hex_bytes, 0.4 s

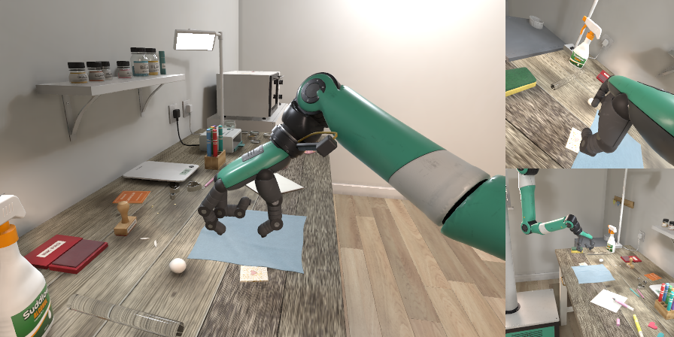R -16 297 504, -3 100 0, -100 -3 0, 35, tips 23 20 140, 23 96 141, 8 54 93. Camera 401, 0 33 94, 100 -1 0

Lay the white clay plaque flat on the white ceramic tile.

6DE70A8EE7F480B7A6B4C800800800800800800800800800
